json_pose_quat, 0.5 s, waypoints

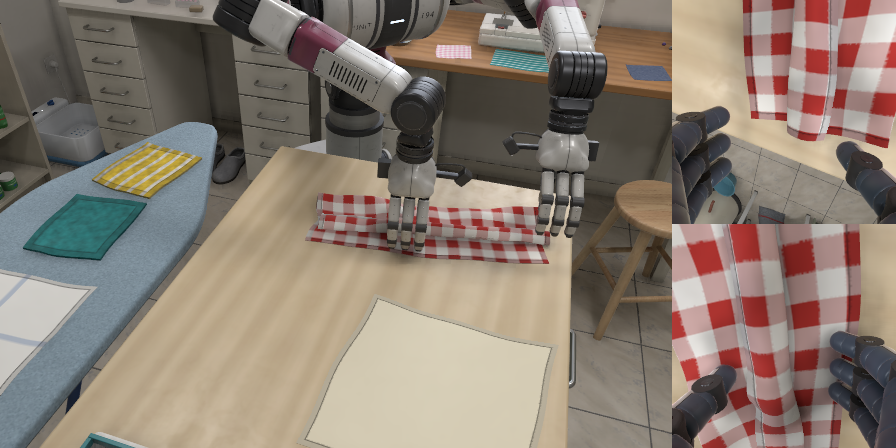R 642 -223 19, 0 0 -100, 81 -58 0, 74, tips 0 -48 145, 23 44 146, 0 44 146, -23 44 146. L 769 -21 60, 23 -16 -96, -78 56 -28, 85, tips 0 52 145, 23 -51 147, 0 -51 147, -23 -51 146. Camera 1321 -705 660, -71 35 -61, 45 89 0
{"right": {"position": [0.642, -0.223, 0.019], "rotation": [0.002, -0.890, -0.457, 0.001], "gripper": 0.074, "thumb": [0.000, -0.048, 0.145], "index": [0.023, 0.044, 0.146], "middle": [0.000, 0.044, 0.146], "ring": [-0.023, 0.044, 0.146]}, "left": {"position": [0.769, -0.021, 0.060], "rotation": [0.064, -0.453, 0.880, -0.127], "gripper": 0.085, "thumb": [0.000, 0.052, 0.145], "index": [0.023, -0.051, 0.147], "middle": [0.000, -0.051, 0.147], "ring": [-0.023, -0.051, 0.146]}}

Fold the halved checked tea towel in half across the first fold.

{"right": {"position": [0.642, -0.223, 0.018], "gripper": 0.048, "thumb": [0.000, -0.033, 0.145], "index": [0.023, 0.031, 0.146], "middle": [0.000, 0.032, 0.146], "ring": [-0.023, 0.031, 0.146]}}
